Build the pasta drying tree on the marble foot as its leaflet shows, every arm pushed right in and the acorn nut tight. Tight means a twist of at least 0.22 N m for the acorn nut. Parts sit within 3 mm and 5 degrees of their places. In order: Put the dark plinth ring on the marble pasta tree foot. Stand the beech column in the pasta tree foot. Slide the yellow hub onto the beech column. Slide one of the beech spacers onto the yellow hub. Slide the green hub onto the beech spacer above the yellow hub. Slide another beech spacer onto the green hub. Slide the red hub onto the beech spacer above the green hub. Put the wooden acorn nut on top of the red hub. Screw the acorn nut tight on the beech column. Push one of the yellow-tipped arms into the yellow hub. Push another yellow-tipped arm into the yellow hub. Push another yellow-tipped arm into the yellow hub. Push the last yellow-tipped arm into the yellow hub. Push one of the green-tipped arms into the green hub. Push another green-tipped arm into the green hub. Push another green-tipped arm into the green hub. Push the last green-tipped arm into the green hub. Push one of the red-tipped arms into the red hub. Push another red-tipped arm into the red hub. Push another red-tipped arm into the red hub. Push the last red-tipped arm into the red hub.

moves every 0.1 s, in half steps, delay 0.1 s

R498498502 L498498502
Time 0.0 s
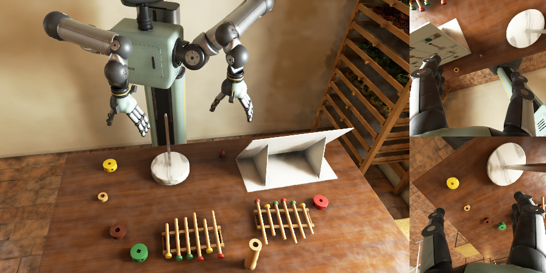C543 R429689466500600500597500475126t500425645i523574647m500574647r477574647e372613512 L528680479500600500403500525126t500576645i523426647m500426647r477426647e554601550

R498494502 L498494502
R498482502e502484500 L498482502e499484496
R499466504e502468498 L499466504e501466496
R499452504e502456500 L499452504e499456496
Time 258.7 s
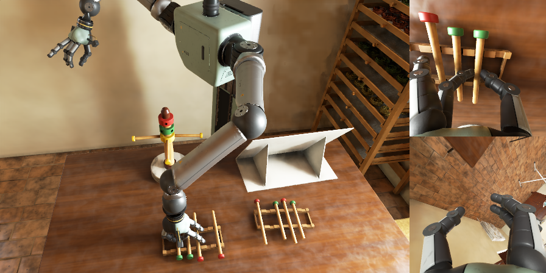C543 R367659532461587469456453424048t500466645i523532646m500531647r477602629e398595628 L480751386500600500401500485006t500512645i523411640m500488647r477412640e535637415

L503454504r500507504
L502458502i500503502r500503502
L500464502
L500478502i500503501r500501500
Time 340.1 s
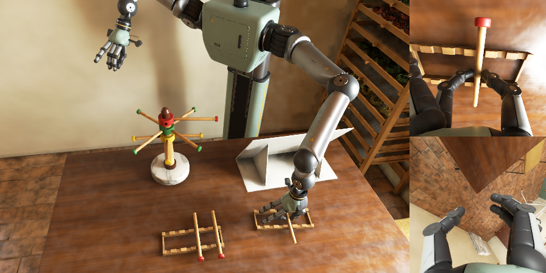C543 R409659527471587460477453415048t500466645i523532646m500531647r477602629e414596628 L585753410500600500600500505010t500514645i523398629m500487647r477397629e618640463

Lt500497499i500501501m500506498
Lt500493496i500505504m500511494r500503502
Lt500488494i500506505m500516491r500506505
Li500506505m500516492r500506505
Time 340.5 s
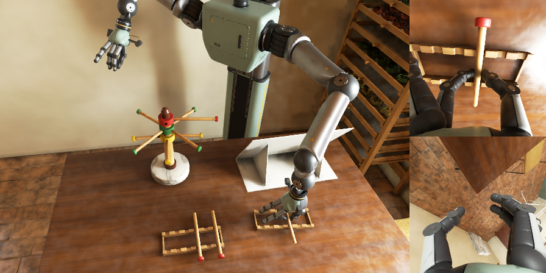C543 R409659527471587460477453415048t500466645i523532646m500531647r477602629e414596628 L585753410500600500600500505007t500514645i523400631m500489647r477399631e618640463

Li500506505r500506505
Li500506505r500506505
Lt500490496i500507505r500507505
L498488502i500507504r500507505
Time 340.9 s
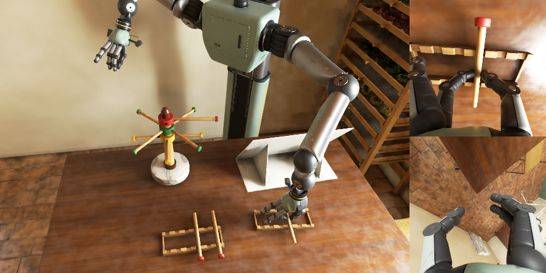C543 R409659527471587460477453415048t500466645i523532646m500531647r477602629e414596628 L585753410500600500600500505006t500513644i523407637m500489646r477406636e618640463

L498474502i500506504
L498460502i500507504r500504503
L498454502i500507504
L501456504i500504502r500501500
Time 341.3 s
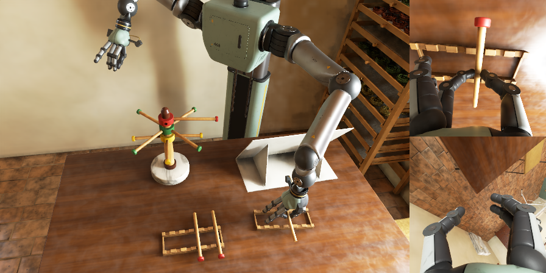C543 R409659527471587460477453415048t500466645i523532646m500531647r477602629e414596628 L584747410499600500600501505006t500513644i523415642m500489646r477412641e620638464

L501458504i500503502r500499499
L500468502i500503501
hold
hold
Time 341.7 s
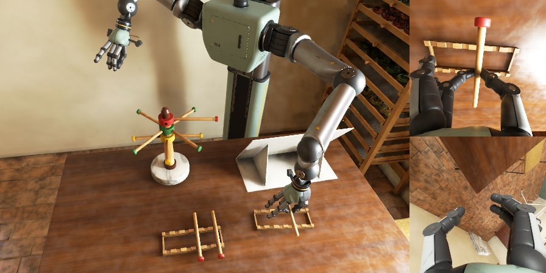C543 R409659527471587460477453415048t500466645i523532646m500531647r477602629e414596628 L584740410500600500600501505006t500513644i523420644m500489646r477416643e622635465

Li500502501
hold
L494486503
L485464505
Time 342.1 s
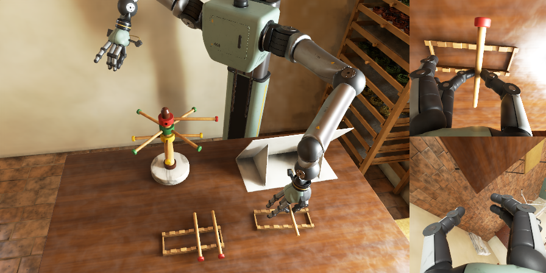C543 R409659527471587460477453415048t500466645i523532646m500531647r477602629e414596628 L584739410500600500600500505006t500513644i523422645m500489646r477416643e622635465

L473438507
L463416511
L456402515500498498500
L451396520e481452496
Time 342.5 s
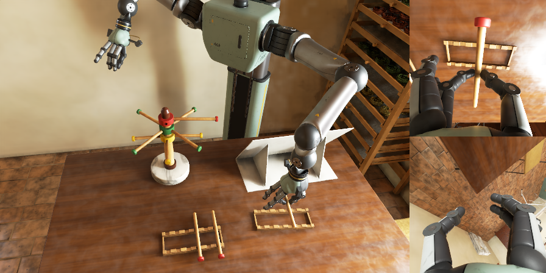C543 R409659527471587460477453415048t500466645i523532646m500531647r477602629e414596628 L577723412500600499600500506006t500513644i523422645m500489646r477416643e622630466

L449394522e477442496
L448392525502500500500e473436499
L450398526e468430502
L447400529e463418507
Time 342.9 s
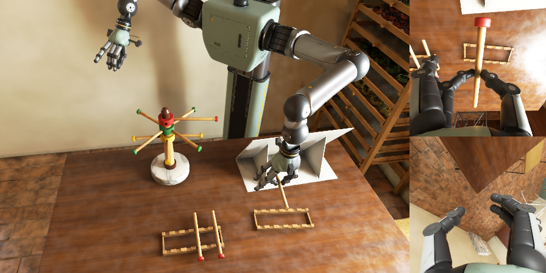C543 R409660527471587460477453415048t500466645i523532646m500531647r477602629e414595627 L565701416500600500600500506006t500513644i523422645m500489646r477416643e618616466

L446402535500498500500e463426509
L443404540e462434512
L440408546e458432514
L439414553502500500500e459430520
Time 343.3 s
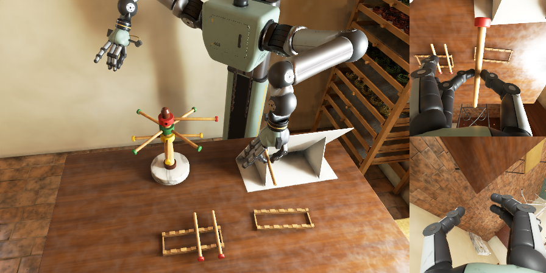C543 R409659527471587460477453415048t500466645i523532646m500531647r477602629e414596628 L553680425500600499600500507006t500513644i523422645m500489646r477416643e611600469

L439420561e458428527
L438426567e456420537
L437436575500498500500e460432534
L437446584e465448531
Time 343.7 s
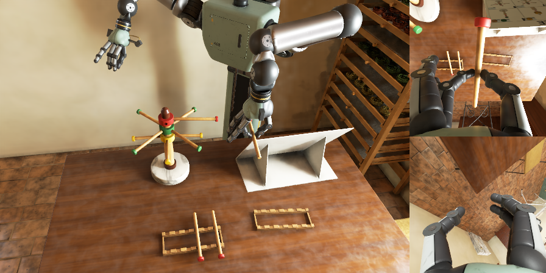C543 R409659527471587460477453415048t500466645i523532646m500531647r477602629e414595627 L539664439500600499600500508006t500513644i523422645m500489646r477416643e603585477

L439462592e467456529
L439474595e470468522
L444486599e471482510
L444498601502498502500e470490504
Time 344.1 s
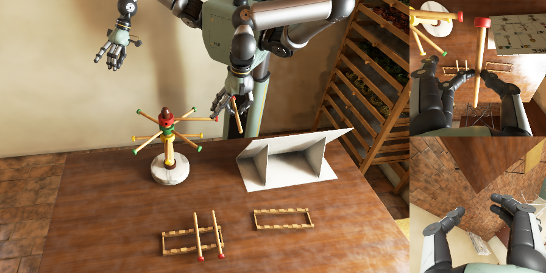C543 R409659527471587460477453415048t500466645i523532646m500531647r477602629e414595627 L526658459501600499600500508006t500513644i523422645m500489646r477416643e597577482

L444506601e464492501
L442514601e453494499
L440518597e443496499
L435520592e431498499
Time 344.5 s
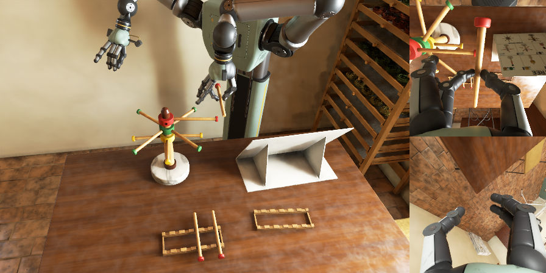C543 R409659527471587460477453415048t500466645i523532646m500531647r477602629e414595627 L513661480501600499600499509006t500513644i523422645m500489646r477416643e588575482

L428522588e419500502
L422528581e409504506
L416532571500498502500e400510509
L411536564e391524507
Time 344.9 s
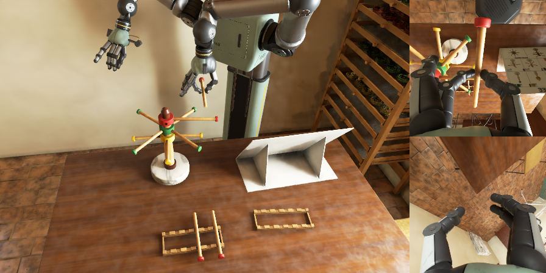C543 R409660527471587460477453415048t500466645i523532646m500531647r477602629e414595627 L496667498501600499600499510006t500513644i523422645m500489646r477416643e568575484

L406538553e392532511
L408542540e396532520
L408544528e403532527
L412544519e410534530
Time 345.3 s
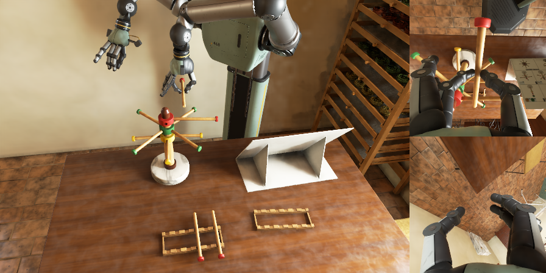C543 R408660527471587460477453415048t500466645i523532646m500531647r477602629e414595627 L475676507501600500599499510006t500513644i523422645m500489646r477416643e545582489

L423540511500500502500e424534529
L442530503
L465518501
L488504500
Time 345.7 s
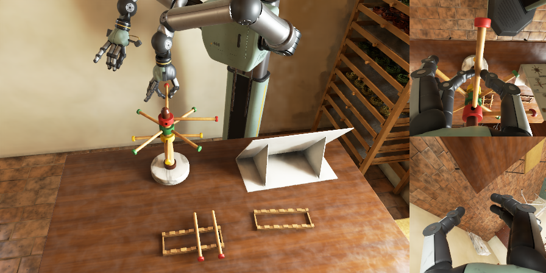C543 R408660527471587460477453415048t500466645i523532646m500531647r477602629e414595627 L461684509501600500599499510006t500513644i523422645m500489646r477416643e533588494

hold
hold
hold
hold
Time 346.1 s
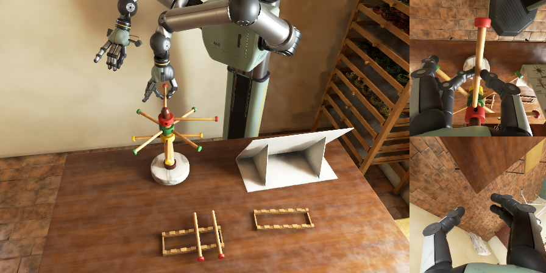C543 R409659527471587460477453415048t500466645i523532646m500531647r477602629e414595627 L461684509500600500600500510006t500513644i523422645m500489646r477416643e532588494

hold
hold
hold
L506500499
hold
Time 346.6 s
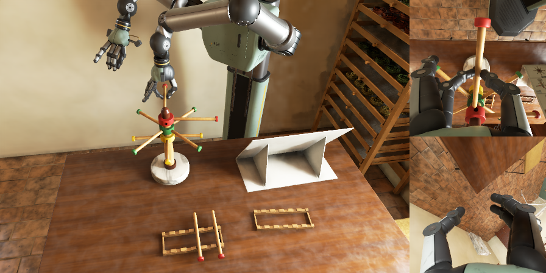C543 R408660527471587460477453415048t500466645i523532646m500531647r477602629e414595627 L461684509500600500600500510006t500513644i523422645m500489646r477416643e533588494

hold
L504498501
hold
L507496496
L512496489
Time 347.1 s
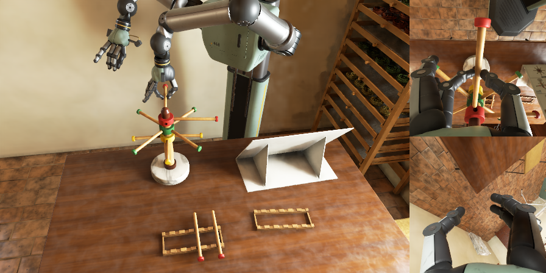C543 R408660527471587460477453415048t500466645i523532646m500531647r477602629e414595627 L461684509500600500600500510006t500513644i523422645m500489646r477416643e533588494

L512498487
L509498492
hold
L502498502500502500500
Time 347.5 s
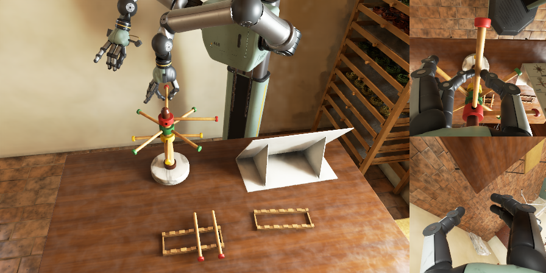C543 R409660527471587460477453415048t500466645i523532646m500531647r477602629e414595627 L463684507500600500599500510006t500513644i523422645m500489646r477416643e534588492

hold
hold
hold
L502500498
L501500494
